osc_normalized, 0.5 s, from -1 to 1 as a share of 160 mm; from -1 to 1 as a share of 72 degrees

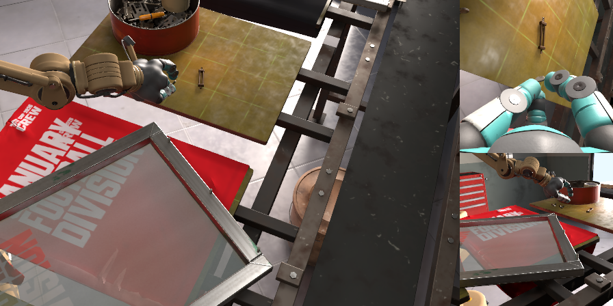R 787 -24 87, 70 28 -66, 63 -68 38, 7, tips 0 -6 117, 19 11 120, -12 7 121. Camera 542 -850 1001, 27 52 -81, 92 -39 6

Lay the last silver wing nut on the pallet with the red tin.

[0.077, 0.405, -0.183, -0.006, 0.011, 0.016, 1.00, 0.000, 0.000, 0.000, 0.000, 0.000, 0.000, 0.000, 0.000, 0.000]
